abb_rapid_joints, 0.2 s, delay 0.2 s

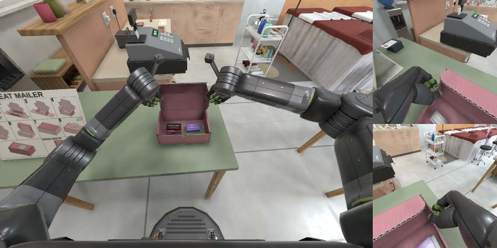R joints 84 34 -86 100 44 -79 130, 579 -103 195, 31 46 -83, 67 -72 -15, 0, tips 20 40 124, 21 58 128, 4 53 126, -12 46 121, -27 49 109. L joints 54 23 -46 105 18 -103 112, 563 124 200, 38 -40 -83, -55 -82 14, 3, tips 19 -39 125, 20 -61 127, 3 -53 126, -13 -48 122, -27 -50 109. Torso joints 320. Base. Head 0 49. Camera 79 0 606, 63 0 -77, 0 -100 0
T_ROB_R: MoveAbsJ [83.5,34.3,-85.8,100.2,44.3,-78.9,129.6], vmax, fine, tool0;
T_ROB_R: g_MoveTo 0.4;
T_ROB_R: Set_thumb [19.5,40.4,124.5];
T_ROB_R: Set_index [20.7,58.5,127.6];
T_ROB_R: Set_middle [4.2,53.0,125.5];
T_ROB_R: Set_ring [-12.2,46.4,121.1];
T_ROB_R: Set_little [-27.3,48.8,108.8];
T_ROB_L: MoveAbsJ [53.8,23.4,-45.7,104.6,18.2,-103.4,112.4], vmax, fine, tool0;
T_ROB_L: g_MoveTo 2.5;
T_ROB_L: Set_thumb [19.3,-39.3,124.5];
T_ROB_L: Set_index [19.6,-61.0,126.5];
T_ROB_L: Set_middle [3.1,-52.6,126.5];
T_ROB_L: Set_ring [-12.9,-47.6,121.6];
T_ROB_L: Set_little [-27.4,-49.5,109.0];
Set_torso [320.0];
Set_base [0.0,0.0,0.0];
Set_head [0.1,49.3];

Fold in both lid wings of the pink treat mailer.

T_ROB_R: MoveAbsJ [77.0,38.6,-91.3,113.2,20.4,-77.2,144.4], vmax, fine, tool0;
T_ROB_R: g_MoveTo 0.0;
T_ROB_R: Set_thumb [14.5,55.3,119.5];
T_ROB_R: Set_index [20.1,41.1,121.2];
T_ROB_R: Set_middle [4.3,50.9,124.7];
T_ROB_R: Set_ring [-12.2,46.1,121.0];
T_ROB_R: Set_little [-27.2,48.8,108.8];
T_ROB_L: MoveAbsJ [44.4,28.6,-52.6,116.5,2.5,-94.2,121.3], vmax, fine, tool0;
T_ROB_L: g_MoveTo 0.0;
T_ROB_L: Set_thumb [16.8,-54.1,118.5];
T_ROB_L: Set_index [20.3,-46.9,122.1];
T_ROB_L: Set_middle [4.7,-46.1,123.4];
T_ROB_L: Set_ring [-12.9,-48.5,121.6];
T_ROB_L: Set_little [-27.4,-50.0,109.1];
Set_torso [318.8];
Set_base [0.1,0.1,0.0];
